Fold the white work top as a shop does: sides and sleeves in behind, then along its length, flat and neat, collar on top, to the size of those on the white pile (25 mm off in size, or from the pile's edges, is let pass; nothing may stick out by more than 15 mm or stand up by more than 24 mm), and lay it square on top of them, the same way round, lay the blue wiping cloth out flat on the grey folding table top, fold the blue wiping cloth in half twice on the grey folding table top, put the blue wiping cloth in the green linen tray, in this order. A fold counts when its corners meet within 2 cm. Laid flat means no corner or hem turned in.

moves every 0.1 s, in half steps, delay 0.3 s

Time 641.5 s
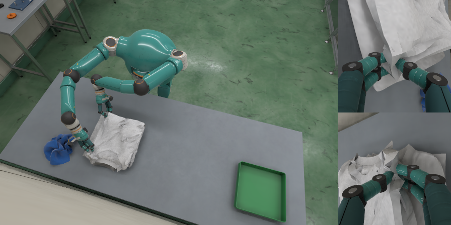C562 R382780333531582451415547526000t500491644i512508645m488510646e350735435 L397780392511579440458449425002t500509644i512490646m488490645e460720403

hold
hold
hold
hold
hold
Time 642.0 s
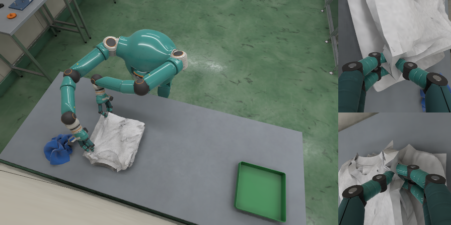C562 R382780333531582451415547526000t500491644i512508645m488510646e350735435 L397780392511579440458449425002t500509644i512490646m488490645e460720403

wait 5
R496500501 L496500501
R491500501 L489500502
R485502503 L483502504
R482502505 L479502505
R479502505 L479502505
R479500505 L479502505
R481502503 L478502503
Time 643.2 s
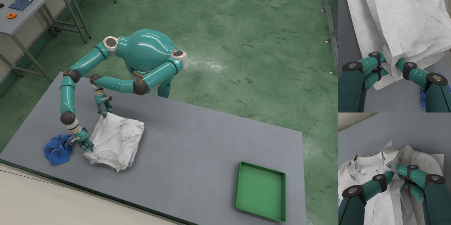C562 R381780334531582451415547526000t500491644i512508645m488510646e350735436 L395780392511579440458449425002t500509644i512490646m488490645e459721405

R482500502 L478502503
R485500503 L482502502
R488500503 L488500503
L494500502
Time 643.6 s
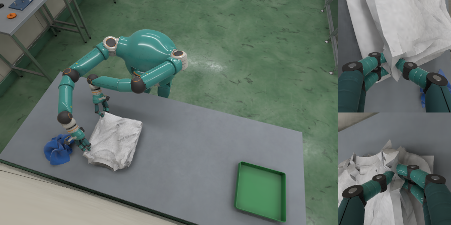C562 R376781335531582451416547526000t500491644i512508645m488510646e348736437 L391781393511579440458449425002t500509644i512490646m488490645e455722408

hold
hold
hold
hold
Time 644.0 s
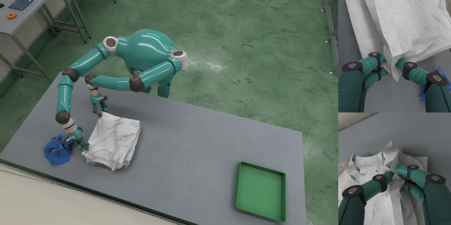C562 R374781335531582451415547526000t500491644i512508645m488510646e348736438 L388781393511579440458449425002t500509644i512490646m488490645e453723411

R492502503 L498502501
R483504504 L496506501
R479508505 L496510501498500501500
R480510506501500497500 L496510501499502506500
R483510504498500494500 L497510499498502511500
R487508502498498494500 L499510498497500514500
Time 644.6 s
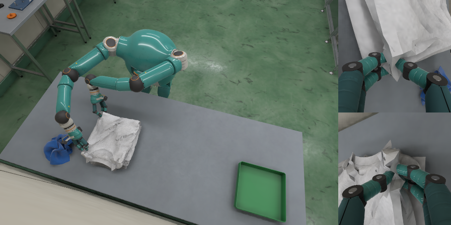C562 R372781335531582451415547526000t500491644i512508645m488510646e347736438 L388782393511579440458449425002t500509644i512490646m488490645e453723411

R491508501500498493500 L500510500497500514500
R494508502500498493500 L500510500498502516500
R494510502499500491500 L500510500498502516500
R496510501499500491500 L500510500498502516500
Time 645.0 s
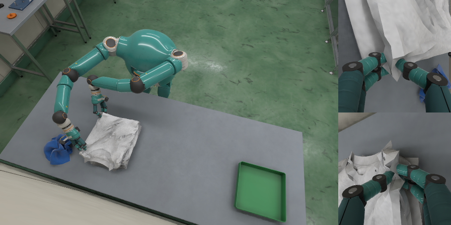C562 R369783336533580451417550525000t500491644i512508645m488510646e346738439 L387784393505579439461445426002t500509644i512490646m488490645e454724409

R496510501500498493500 L500510500498502516500
R496508501500498493500 L500508500498502516500
R496506501498500494500 L500508500499500513500
R496504501499500496500 L500506500498500508500
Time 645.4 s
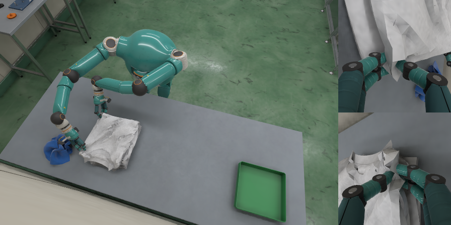C562 R368785336539578451420555524000t500491644i512508645m488510646e346741440 L387786393496578437467440427002t500509644i512491645m488490645e458725405

hold
hold
hold
hold
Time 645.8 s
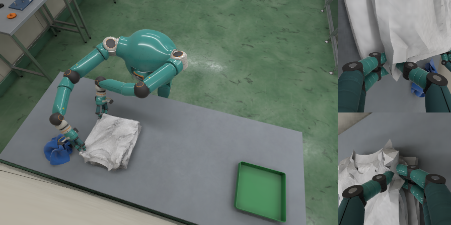C562 R367787337542576451422558523000t500491644i512508645m488510646e346742440 L387788393488576436472436428002t500509644i512491645m488490645e460726402

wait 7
L500500500501500502500
hold
hold
R502498499 L499500498
R504496499t500514493i500490496m500488495 L497498495t500483492i500513495m500513495
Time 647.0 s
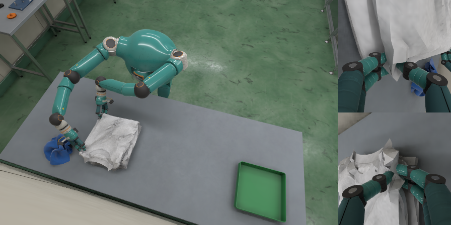C562 R367787337543576451422559524000t500491644i512508645m488510646e346742440 L387788393487576437473436428002t500509644i512491645m488490645e461726402

R506494498t500501498i500501499m500499498 L497494492t500489495i500508497m500508497
R508494497t500494501i500506501m500504500 L497492492t500499499i500500499m500500499
R511494498t500483502i500516502m500514501 L496492491t500515501i500486501m500486501
R508492497t500489502i500510502m500509501 L497492492t500507501i500494501m500494501
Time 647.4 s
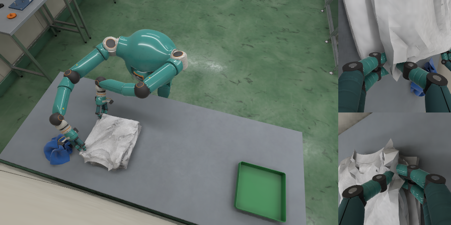C562 R368786336543576451422559524001t500491644i512508645m488510646e346742440 L386787393487576437473436428002t500510644i512491645m488490646e461726402

R492492503t500488501i500512501m500512501 L503492508t500514501i500486501m500488501
R474494508t500497500i500504500m500504500 L508494526t500505500i500495500m500496500
R463496513t500492500i500509500m500508500 L510496537t500511500i500489500m500490500
R463494513t500497500i500503500m500503500 L512494540t500503500i500497500m500496500
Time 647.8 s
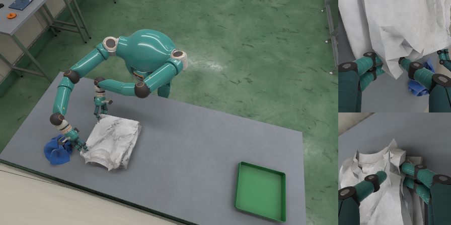C562 R369785336543576451422558523025t500478646i512520647m488520647e347741439 L386786391487576437473436428020t500519645i512482646m488482647e461725402

R463488517501500504500t500494500i500506500m500506500 L517486537506500498500t500506500i500494500m500493500
R465480523503500512500t500497500 L521478532515500497500i500496500
R467470530505500518500 L527468525523498499500
R469462533507500522500 L532462522529498500500
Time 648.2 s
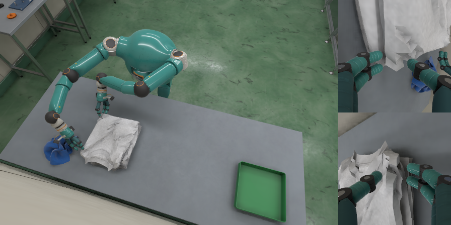C562 R362783339542576451422558524039t500471646i512527647m488527647e345741441 L388784399487577437473436428038t500528645i512473647m488473647e461724403

R469460536508500523500 L533458521532498498500
R470462535507500522500 L531460520531500496500
R476470528507500517500 L524468518525500498500
R483478521505500514500 L515478512518498498500
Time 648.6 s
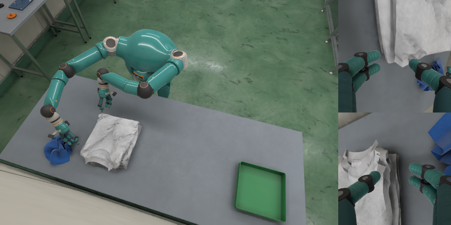C562 R354777345531583454415546526045t500469646i512531647m488531647e340735446 L394777405488587452473450418045t500531645i512470647m488470647e466721399

R491490511 L509488506509498499500
L503496501504500499500
L500500500
L500500500500500500500
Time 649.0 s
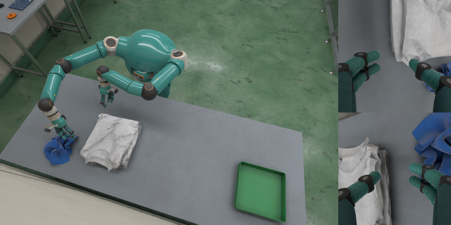C562 R349771351521588457410534527045t500469646i512531647m488531647e337729450 L399771409490594466473465410045t500531645i512470647m488469647e471719395

hold
hold
hold
R502500499
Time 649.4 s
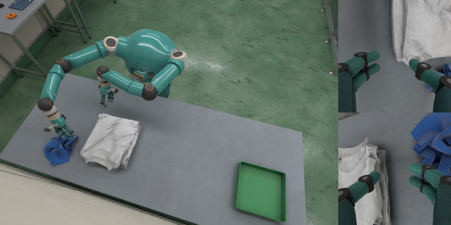C562 R349771351521588457410534527045t500469646i512531647m488531647e337728450 L399771409490594467473466410045t500531645i512470647m488469647e472719394

hold
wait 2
L504498485499506498500
L511496466497514495500t500501500i500499500
L518494444496524491500
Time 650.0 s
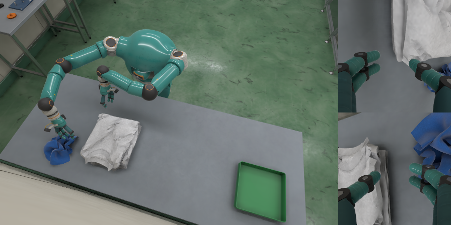C562 R349771351521588457410534527045t500469646i512531647m488531647e337728450 L399771409490594467473466410045t500531645i512470647m488469647e472719394

L523492431495530489500m500499500
L526492424495534489500
L528490423495534489500t500501500i500499500
L528490423494534487500m500499500
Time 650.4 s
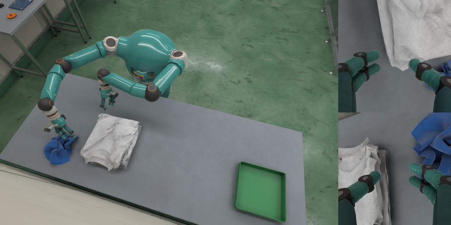C562 R349771351521588457410534527045t500469646i512531647m488531647e337728450 L402770400490594466460465415046t500532645i512469647m488469647e476719392

L526490424494534487500t500501500m500499500
L526490424495534489500
L526490424495534489500t500501500i500499500m500499500
L527492426494532487500
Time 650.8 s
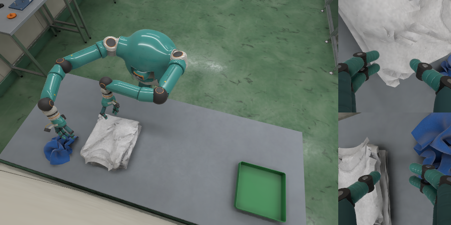C562 R349771351521588457410534527045t500469646i512531647m488531647e337728450 L408768384490593465437467430047t500533645i512468647m488468647e485717388

L524494428494532487500
L521500431493534490500
L520504433494536492500
L517510436493536493500
